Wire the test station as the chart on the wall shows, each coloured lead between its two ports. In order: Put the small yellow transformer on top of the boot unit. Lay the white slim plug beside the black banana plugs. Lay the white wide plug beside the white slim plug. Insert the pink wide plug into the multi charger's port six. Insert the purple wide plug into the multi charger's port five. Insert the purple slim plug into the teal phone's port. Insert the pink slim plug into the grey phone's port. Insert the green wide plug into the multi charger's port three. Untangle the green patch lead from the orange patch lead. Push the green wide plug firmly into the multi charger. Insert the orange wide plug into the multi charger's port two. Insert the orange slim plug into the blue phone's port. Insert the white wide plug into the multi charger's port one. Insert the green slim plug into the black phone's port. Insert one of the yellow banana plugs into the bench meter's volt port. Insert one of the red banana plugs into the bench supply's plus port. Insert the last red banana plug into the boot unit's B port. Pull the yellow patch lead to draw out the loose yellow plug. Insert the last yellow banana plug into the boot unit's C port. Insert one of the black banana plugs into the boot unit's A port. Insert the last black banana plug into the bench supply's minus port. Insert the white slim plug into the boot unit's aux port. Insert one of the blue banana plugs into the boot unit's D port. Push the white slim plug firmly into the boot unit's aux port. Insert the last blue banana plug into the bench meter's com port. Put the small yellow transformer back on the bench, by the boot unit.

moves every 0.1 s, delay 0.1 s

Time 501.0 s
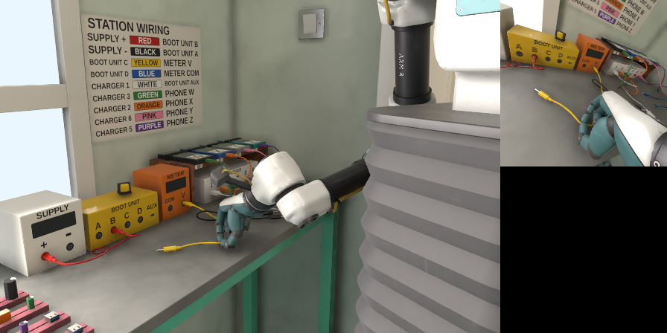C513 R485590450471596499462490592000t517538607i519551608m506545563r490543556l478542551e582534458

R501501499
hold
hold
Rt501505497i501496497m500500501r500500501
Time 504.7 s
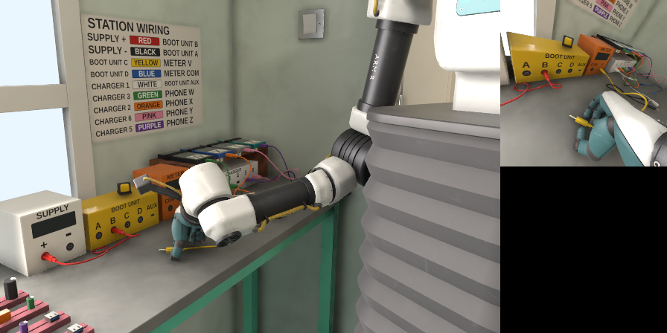C513 R462591444471595508492490599011t518529606i517565608m507544574r490540566l479539560e553540441

hold
Ri501495500
Rt499502501i500495500
Rt499502501i500495500
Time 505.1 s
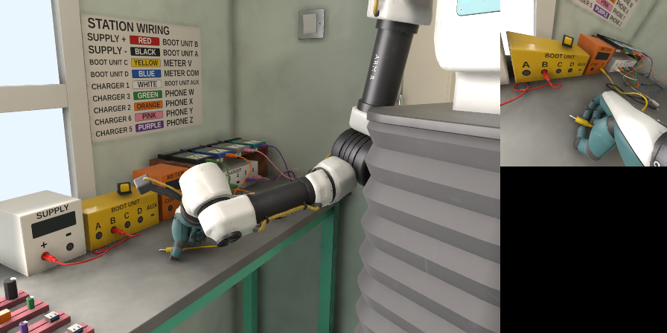C513 R462591444471596507492490599006t518532605i518561608m507544574r490540566l479539560e553540441

Rt499498501i500495500
Rt499497501i500495500
Rt499500501i500499499
Rt500504500i501497498m500500498r500501498l500500498
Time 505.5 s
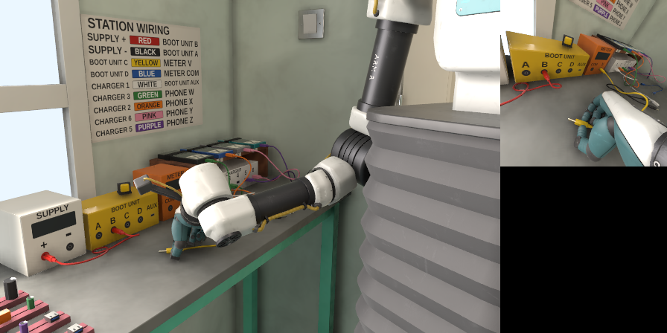C513 R462591445471596508492490599003t518532605i519555608m507544574r490540566l479539560e553540441

Rt500508498i501495496m500500497r500500497
R501500500m500500497l501500497
R501497500t499507498i501493497m500500497r500500497
R501493500t500507498m500500497r500500497l501501497
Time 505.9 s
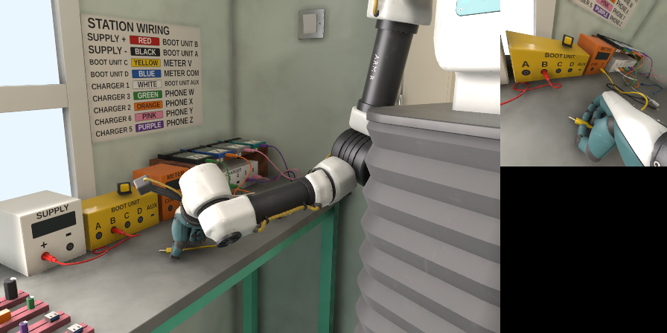C513 R462591445472596508492490599000t519535605i519555607m507544572r490540564l479539558e553540441

R500489499t500506498m500500497r500500497
R500484498t500503499i501496498m500500497r500500497l500500498
R501481498i501497498m500500497r500500497l500500498
R501484499m500500497r500501498
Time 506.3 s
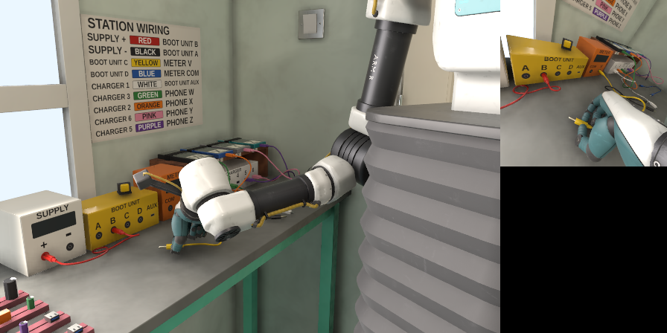C513 R462588445472596508492490599000t518535606i519555608m507544568r491540560l479540555e554540441

R500491500l500501499
Rr499502499l500501499
R500498499
hold
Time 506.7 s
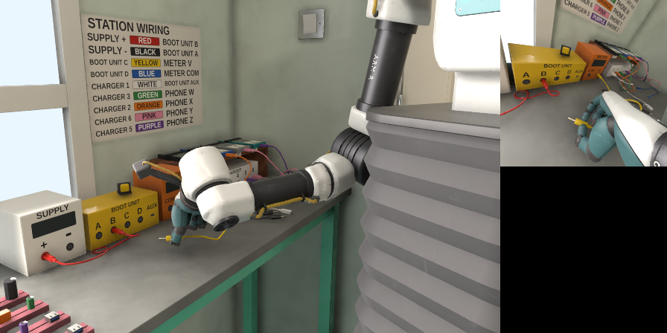C513 R462584445472596508492490599000t518535606i519555608m507544565r490541558l479541553e553540442

R500498499
R498497502499503500500
R495494505497506501500
R490493510492510502500
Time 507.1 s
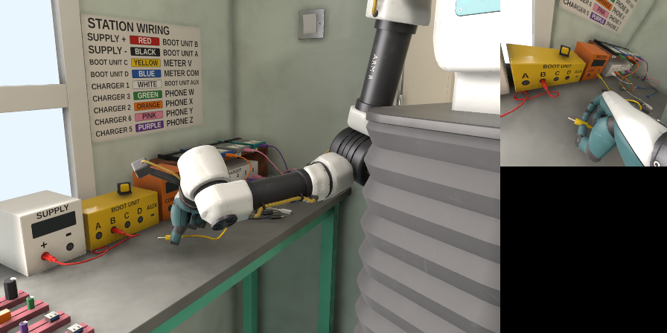C513 R462584445472596508494490599000t518535606i519555608m507544565r490542558l478541553e553540442

R486493513487512503500
R483494516482512504500
R483495516480511504500t500504498m500501499
R485497514482510502500t500505497i500496498r500501499l500500499
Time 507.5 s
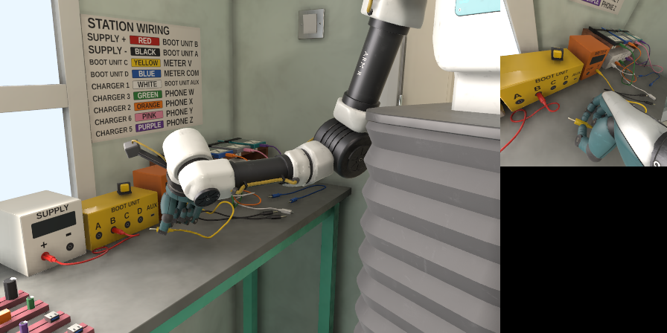C513 R455582450468595494509509599000t518535606i519555608m507544565r490542558l478541553e546537450

R486498512485509500500i501495498m500501499
R489499509490508499500i501496498m500500499l500501499
R491500506495506498500t501505497i501495497
R495499502498503499500t501504498i500496498m500500499r500500499
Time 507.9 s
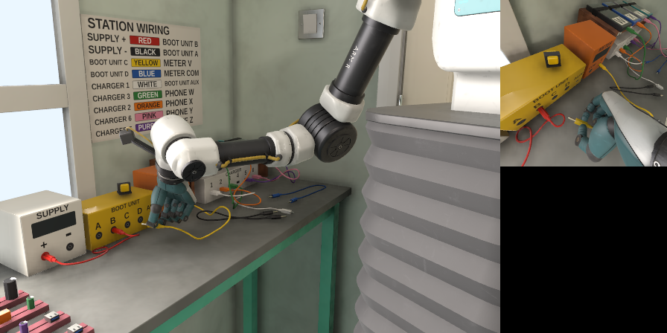C513 R450582454467592481521527594000t518535606i519555608m507545564r490543557l478542551e539531461

Rt500503498
R501498500r500500501
Rm500500501r500500501l501499501
hold
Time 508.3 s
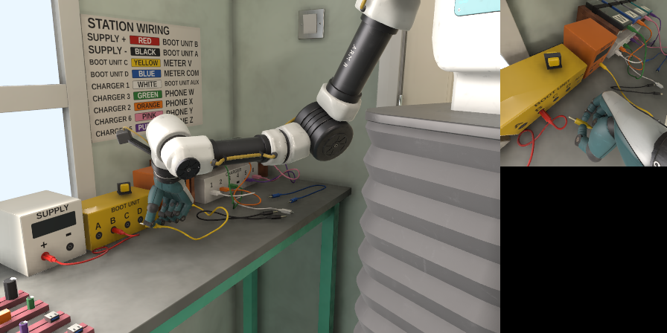C513 R449582454467592481523528593000t518535606i519555608m507545563r490543557l478542551e537531461

hold
R498499500500502499500
R495500501500505499500
R492500502499510499500
R490500504499514498500
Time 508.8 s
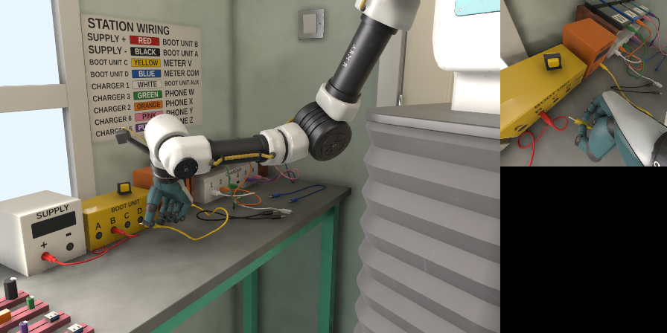C513 R448582455467593482525527593000t518535606i519555608m507545564r490543557l479541552e536531461

R489500505499517497500
R489501505499517497500
R489502505499516498500
R490503505499513499500
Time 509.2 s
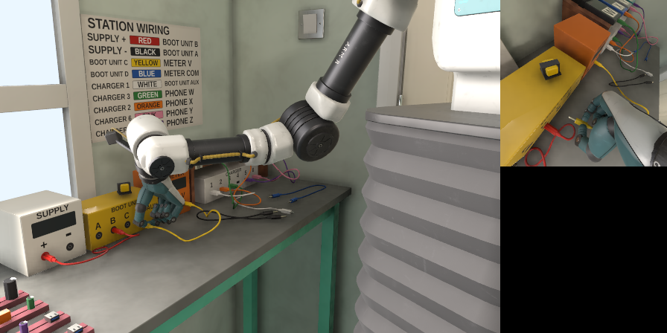C513 R444583457467593487544528585000t518535606i519555608m507545564r490543557l479541552e528529455

R492503504499508499500
R495503502
R498502501
R500500500
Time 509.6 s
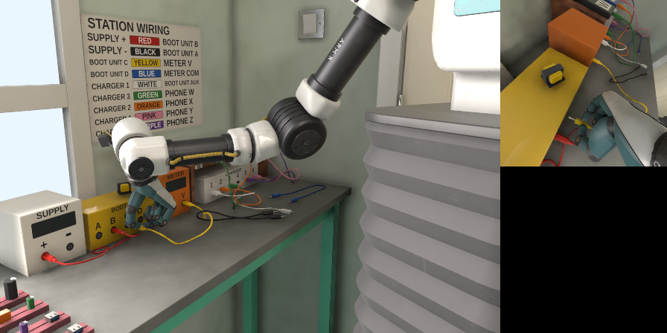C513 R440585459467594490555528579000t518535606i519555608m507545564r490543557l479541552e522528452

hold
hold
R499498501
R498497502
R496497503
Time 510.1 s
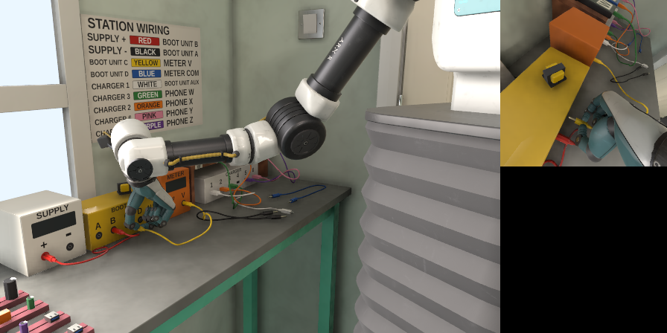C513 R440586459467594490555528579000t518535606i519555608m507545564r490543557l479541552e522528451

R496498503
R495498504500502500500
R495498504
R496498503500502500500
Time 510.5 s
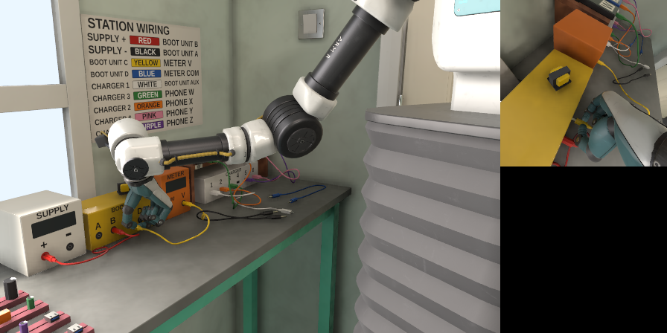C513 R438585460467594490556528578000t518535606i519555608m507545564r490543557l479541552e520527451

R498498501t501504498
Rt502505498r500500499l500500499
Rt502506497i501495497m500500499l500501499
Ri501494497
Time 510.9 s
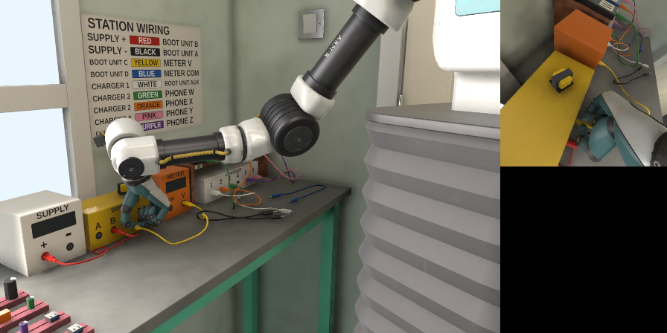C513 R437585461467594490557528577000t518535606i519555608m507545564r490543557l478541552e519526450

R498498501t502511494i502490494
R497498502501501500500t502515492i503486492
R495498503t502515491
R495499504500502500500t502516491i503485491
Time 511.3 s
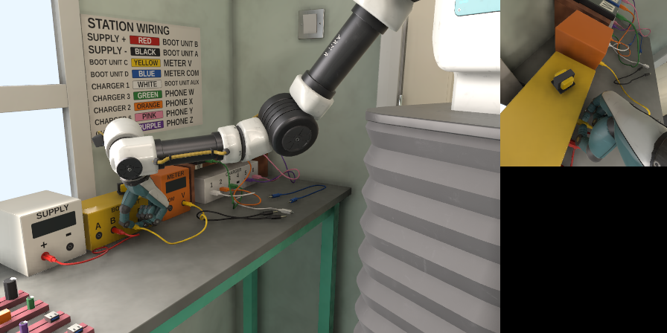C513 R437585461467594491557528577000t518535606i519555608m507545563r490543556l478542551e518526450

R494499505
R492498506500502501500
hold
R493497505
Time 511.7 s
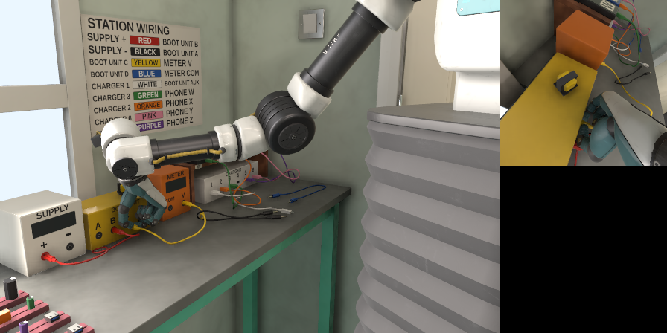C513 R435586462467594491559528576000t515536605i519555609m507545563r490543556l478542551e516525449

R496498503
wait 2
R498498501t503508496i501492496
R500498500t500501500i500499500
R501498500t500498500i500502500
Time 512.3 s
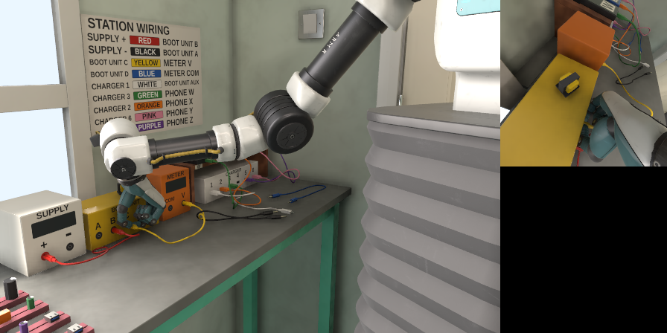C513 R435586463466594492559528576000t515536605i519555609m507545563r490543556l478542551e516524448

R501497499t500495501i500504500
R503492498t501494500i499508499m500499503r500499502l500499501
R505487497500499500500t502498500i500504499m500499505r500499504l500500502
R508484494503493502500t502500500i500504499m500500506l500498505
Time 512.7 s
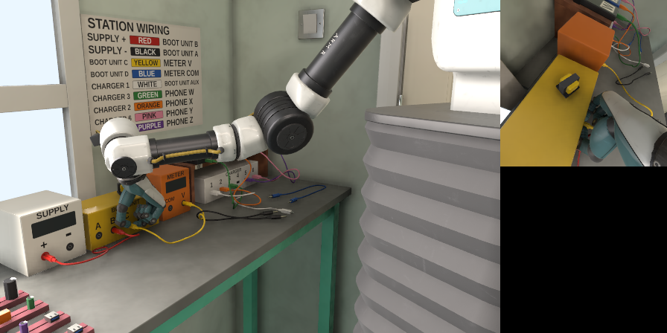C513 R435585463466594492559528576006t515531606i518560608m507545564r490542557l478542551e516525449

R511484491506487504500i500501500m499500506r500497504l500499503
R515484487510479504500m499500505r500498504l501497504
R516484486514475503500m500499504l501499504
R516485485516472500500m500500502r500500502l501499503
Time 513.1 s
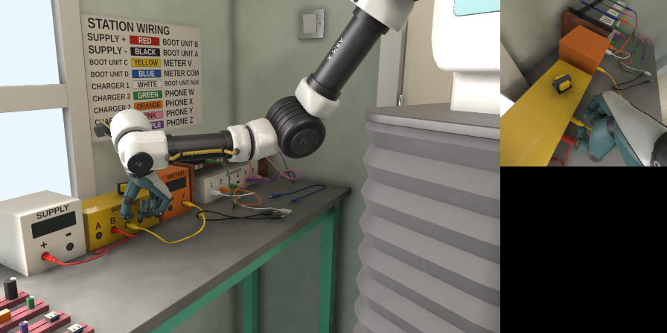C513 R438579460464593493546524586008t517531606i518563608m506544571r490539562l478540556e524528453

R516488485516472498500m500500502r500500502
R515489486515471496500l500500501
R514490487515471495500r500501501
R514490488513470495500r500501501
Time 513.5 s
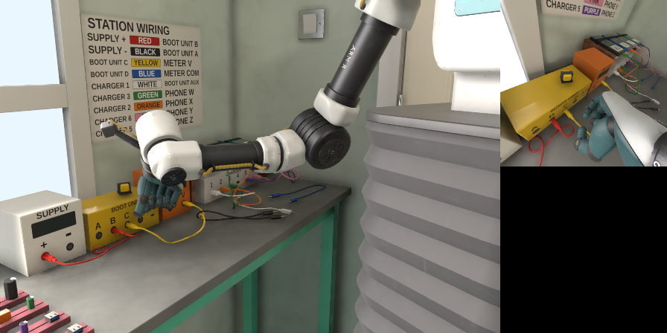C513 R445574455466594499510505599008t517531606i518563608m506544574r490539565l479539559e535534453

R514490488511470495500
R514491489507471496500
R511492490504474497500
R508494492502480499500
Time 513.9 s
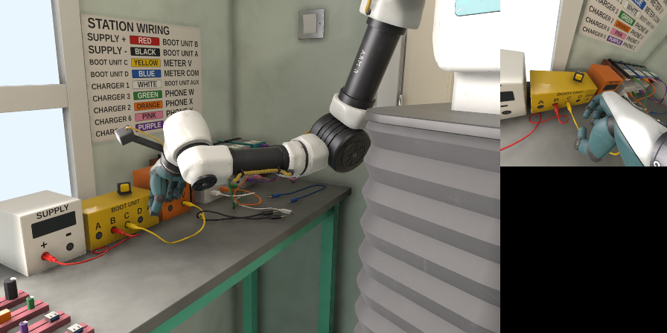C513 R450571451472596501471490595008t517531606i518563608m506544574r490540566l479539560e546535456

R505496494501487500500
R503498496500494500500
hold
hold
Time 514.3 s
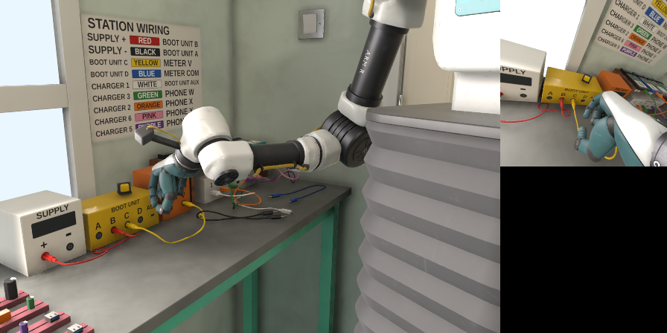C513 R453570449474596498452489587008t517531606i518563608m506544574r490540566l479539560e551534461

R500498499
hold
B499501496
B496503483
B492507465
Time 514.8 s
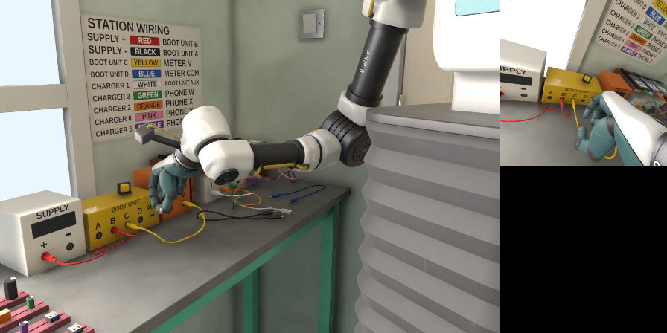C513 R453570449474596497452489587008t517531606i518563608m506544574r490540566l479539560e551534461

B488511450
B486513439
B485514435
B485514435
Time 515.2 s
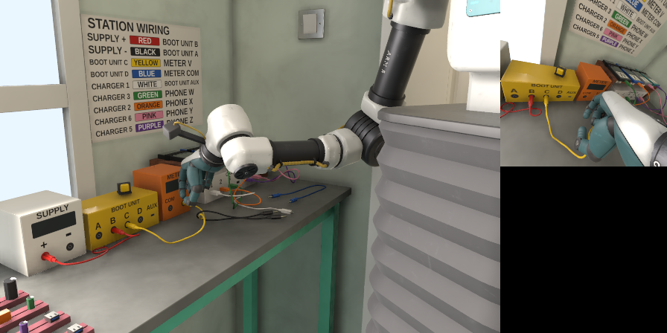C513 R468570465474596501465489593008t517531606i518563608m506544574r490540566l479539560e567534464

B487512442
B490509455
B494506472
B498503488
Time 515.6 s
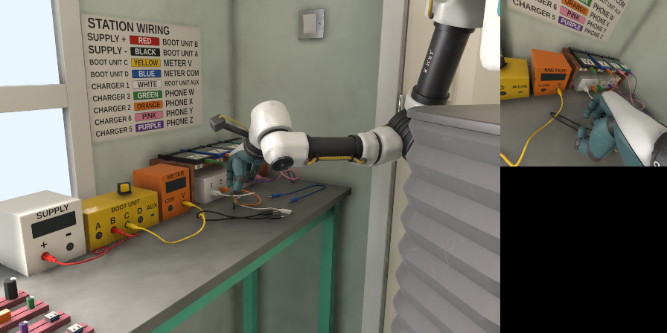C513 R490569482474596505481489598008t517531606i518563608m506544574r490540566l479539560e587534465

hold
hold
hold
hold
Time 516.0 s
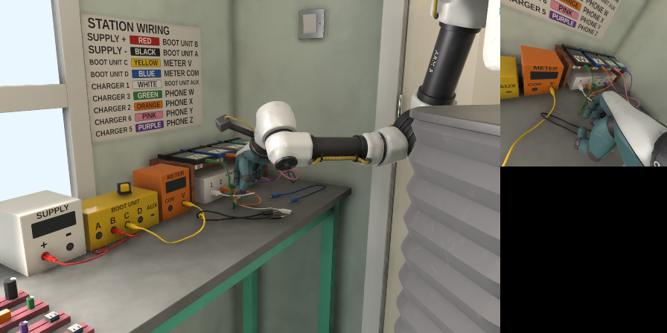C513 R492570484474596506483489598008t517531606i518563608m506544574r490540566l479539560e589534464

R503498499501497497500
R505498499501493493500
R506498500501486487500
R506499500501480483500
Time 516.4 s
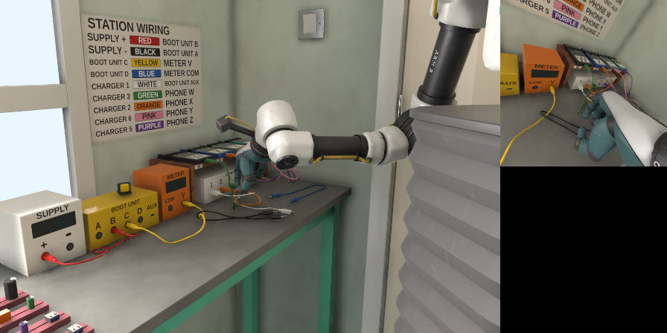C513 R493570484478597506478489597008t517531606i518563608m506544574r490540566l479539560e589534465

R506499500501476480500
R506499500501474479500
R505499500500474479500
R504498501500473479500
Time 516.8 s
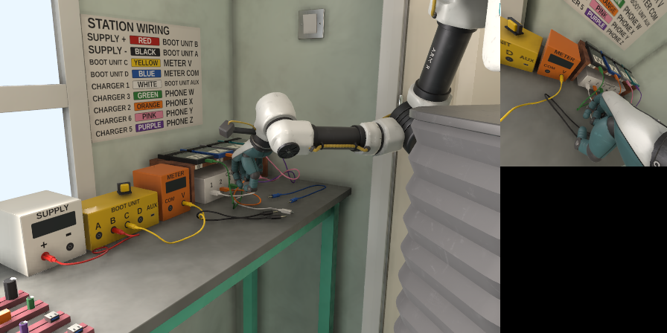C513 R497570484501600505449497586008t517531606i518563608m506544574r490540566l479539560e589530472

R504498501499473480500
R504499501499473480500
R504500501498473481500
R504500501497473481500
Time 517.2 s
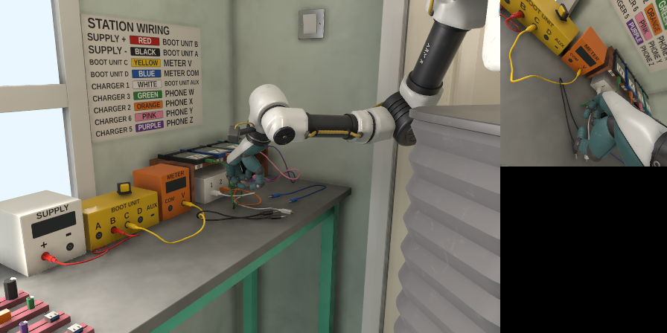C513 R499570486526596510423514563008t517531606i518563608m506544574r490540566l479539560e585526479

R504499501496473482500
R504499501495472483500
R503500501494471483500
R504501501493471484500
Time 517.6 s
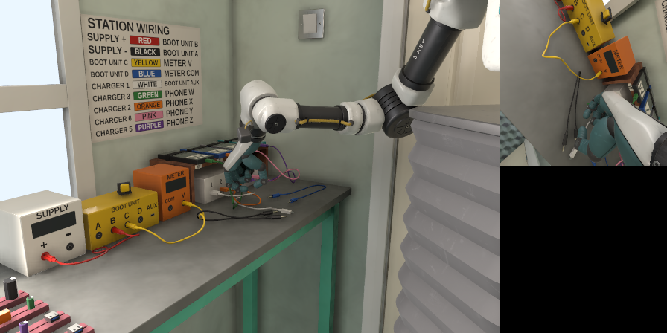C513 R501570487544588519412537531008t517531606i518563608m506544574r490540566l479539560e581522483

R503501500491472486500
R504500501490472487500
R504501501489471488500
R504502502489471489500
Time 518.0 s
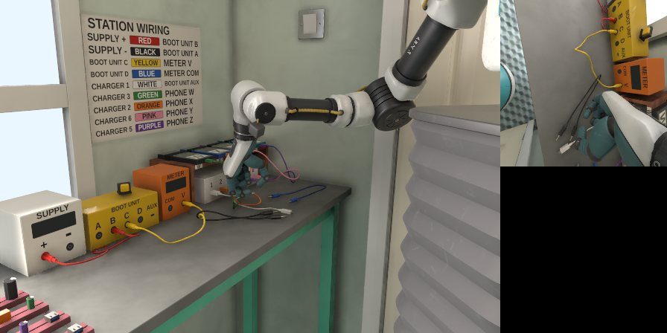C513 R503571488552581528417556492008t517531606i518563608m506544574r490540566l479539560e577518486

R504503501488471490500
R504502502487471491500
R505502502485471493500
R505502502484471495500
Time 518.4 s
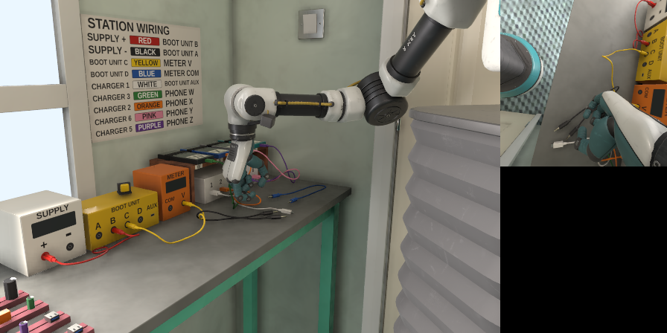C513 R505572489550578536437562454008t517531606i518563608m506544574r490540566l479539560e573516488

R505503502483472497500
R506504502482473498500
R507505503480473499500
R507506504479475501500
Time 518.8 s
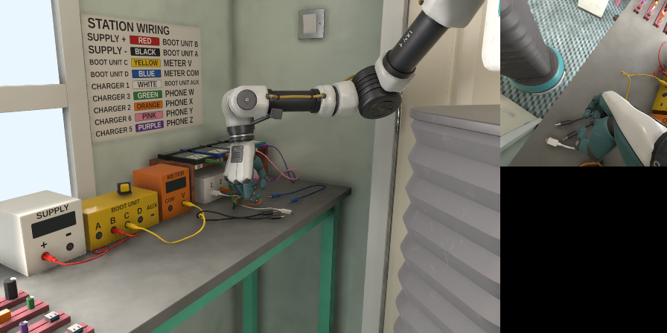C513 R506574490541584536465551421008t517531606i518563608m506544574r490540566l479539560e571512490

R508508504479478503500
R509509505481482504500
R509510505486488503500
R508510505490495502500
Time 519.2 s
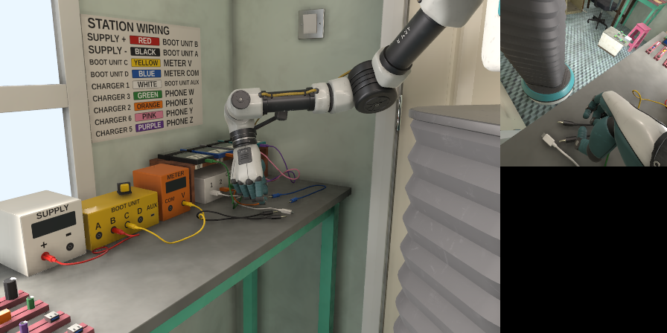C513 R509578492530593523491526404008t517531606i518563608m506544574r490540566l479539560e569510492

R506506502
hold
hold
hold
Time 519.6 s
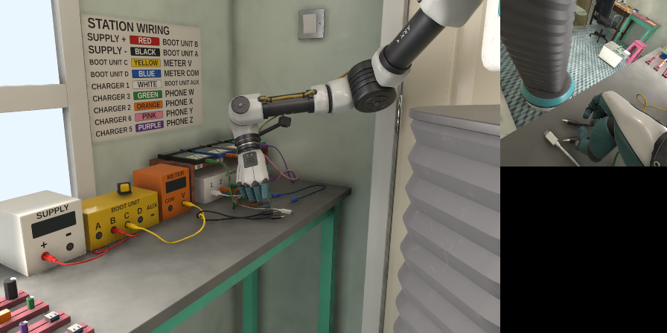C513 R511581493528595515495518402008t517531606i518563608m506544574r490540566l479539560e569509492

R503505499t501499501i500501500
R506512498500500499500
R509516497t500499500
R509515497
